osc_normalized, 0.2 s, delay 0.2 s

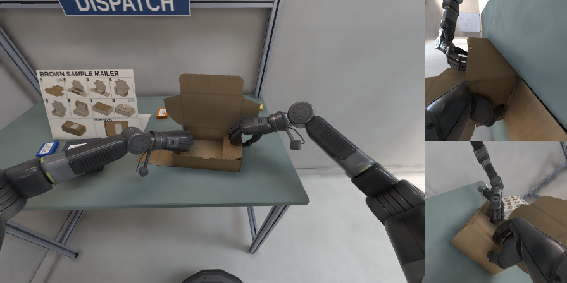R 530 -105 72, 19 36 -91, 5 92 38, 28, tips 15 25 124, 21 68 125, 5 68 126, -13 68 122, -28 70 109. L 576 100 20, 74 -13 -66, 16 99 -2, 0, tips 16 -33 122, 21 -46 124, 5 -45 122, -12 -45 120, -28 -49 109. Base. Head -1 42. Camera 92 -2 507, 72 -1 -70, -1 -100 0

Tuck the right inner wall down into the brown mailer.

[0.019, 0.006, -0.025, -0.076, -0.091, -0.009, 0.39, 0.000, 0.000, 0.000, 0.000, 0.000, 0.000, 0.002, 0.007, 0.001, 0.000, 0.000, 0.000, 0.000, 0.000, 0.000, 0.000, 0.000, 0.000, 0.000, 0.000, 0.000, 1.00, 0.000, 0.000, 0.000, 0.000, 0.000, 0.000, 0.000, 0.000, 0.000, 0.000, 0.000, 0.000, 0.000, 0.000, 0.000, 0.000, 0.000, 0.000, 0.000, 0.000]
